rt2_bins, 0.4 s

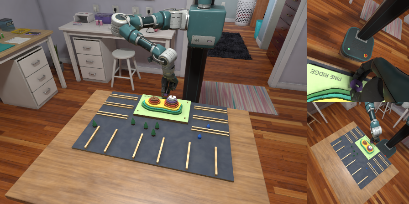R 404 -158 59, 41 -13 -90, -87 26 -43, 22, tips 16 29 124, 24 65 125, 6 67 125, -10 42 59, -22 40 53. Camera 1281 -30 667, -78 -17 -60, -21 98 0

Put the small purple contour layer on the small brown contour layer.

0 130 127 136 129 133 93 238 128 128 128 128 128 128 128 128 128 128 128 128 128 128 128
